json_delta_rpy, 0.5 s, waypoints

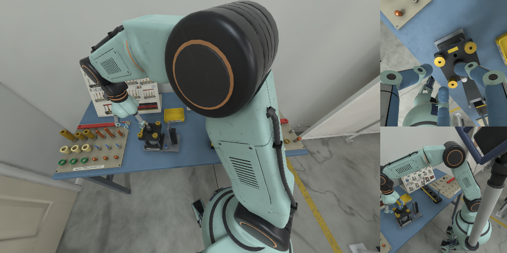R 436 263 1080, -1 0 -100, 13 -99 0, 38, tips 0 -27 146, 24 13 147, -24 14 147. Base. Head -24 54. Camera 39 180 1520, 53 -24 -81, -41 -91 0

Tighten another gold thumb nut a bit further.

{"arm": {"position": {"x": 23.1, "y": -12.8, "z": 0.0}, "rotation": {"roll": 0.1, "pitch": 0.0, "yaw": 31.7}, "thumb": {"thumb_x": 0.0, "thumb_y": -0.9, "thumb_z": 0.0}, "index": {"index_x": 0.1, "index_y": -0.4, "index_z": 0.0}, "middle": {"middle_x": 0.1, "middle_y": -0.1, "middle_z": 0.0}}, "base": {"forward": 0.1, "left": -0.1, "turn_left": 0.0}}
